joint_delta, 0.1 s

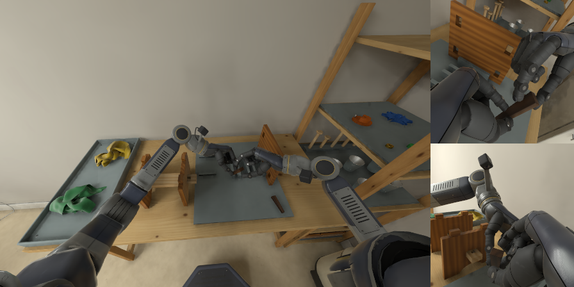R joints 87 48 -85 113 107 -55 -20, 413 -125 1074, 0 72 -69, 75 46 48, 19, tips 15 23 124, 15 71 125, 6 44 74, -10 40 66, -22 39 60. L joints 12 51 -49 74 89 -79 13, 433 -102 1040, -68 -45 -57, -62 78 12, 3, tips 14 -33 124, 16 -56 125, 7 -45 63, -10 -43 56, -22 -42 51. Torso joints 629. Base. Camera 115 -8 1495, 72 -6 -69, -8 -100 0

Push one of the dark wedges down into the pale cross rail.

R501501496507491504509501t500500500i500500500m500500499l500500500 L500500500500500500500497t502486495i503513495m500501500r500501500l501501501 B500500500
